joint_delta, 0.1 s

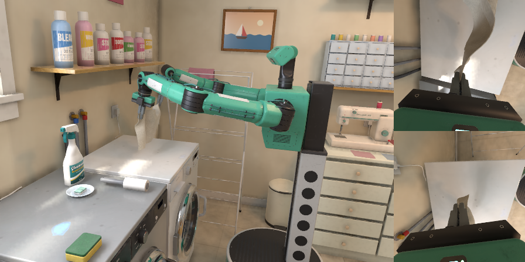R joints 93 14 -71 61 -108 97 123, 782 -92 269, 27 0 -96, -95 -19 -27, 3. L joints 102 27 -91 65 93 -86 -54, 780 186 249, 21 -7 -97, -98 3 -22, 2. Torso joints 618. Camera 148 1584 603, 22 -94 -27, -97 -24 4

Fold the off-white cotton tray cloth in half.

R489494502486495500575497 L514492474493485502517498
